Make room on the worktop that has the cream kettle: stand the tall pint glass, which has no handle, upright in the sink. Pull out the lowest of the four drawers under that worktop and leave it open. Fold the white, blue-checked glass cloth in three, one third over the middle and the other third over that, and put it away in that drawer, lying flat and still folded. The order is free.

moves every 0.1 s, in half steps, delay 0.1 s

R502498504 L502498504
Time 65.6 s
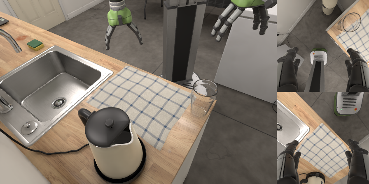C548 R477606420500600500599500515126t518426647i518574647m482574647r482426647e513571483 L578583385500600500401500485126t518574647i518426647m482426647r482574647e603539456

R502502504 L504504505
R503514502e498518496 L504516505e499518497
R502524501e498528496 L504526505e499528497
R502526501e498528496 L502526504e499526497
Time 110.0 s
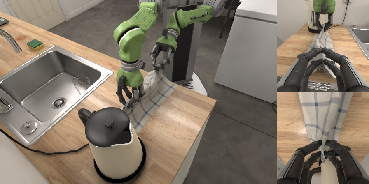C548 R483631356489598482585500448000t518493647i518509647m482507649r482491648e511573442 L512629403453543423414500552000t518503647i518494648m482493648r482508648e598611503

hold
hold
R504498505
Rm500476488
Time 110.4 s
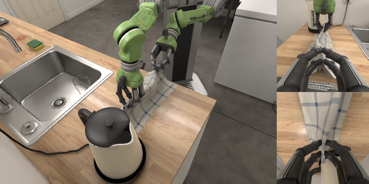C548 R483631357489598482585500448000t518493647i518509647m482508648r482492648e511573443 L512628403453542423414500552000t518503647i518494648m482493648r482508648e598611503

hold
hold
R502496504
hold
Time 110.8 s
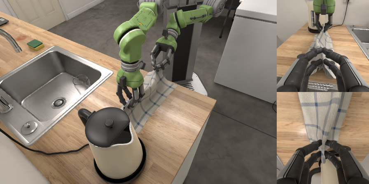C548 R483632357489598482585500448000t518493647i518509647m482508649r482492648e511573442 L512629403453543423414500552000t518503647i518494648m482493648r482508648e598611503

hold
hold
hold
hold
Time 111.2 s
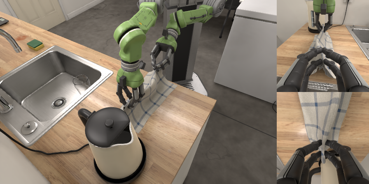C548 R483631357489598482585500448000t518493647i518509647m482508649r482492648e511573442 L512629403453542423414500552000t518503647i518494648m482493648r482508648e598611503

hold
hold
hold
hold
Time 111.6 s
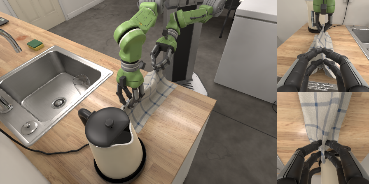C548 R483631357489598482585500448000t518493647i518509647m482508649r482492648e511573442 L512629403453542423414500552000t518503647i518494648m482493648r482508648e598611503

hold
hold
hold
hold
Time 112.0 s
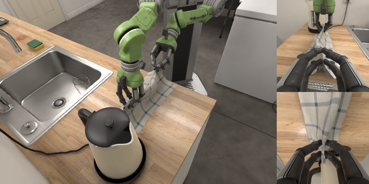C548 R483631357489598482585500448000t518493647i518509647m482508649r482492648e511573442 L512629403453542423414500552000t518503647i518494648m482493648r482508648e598611503

hold
hold
hold
hold
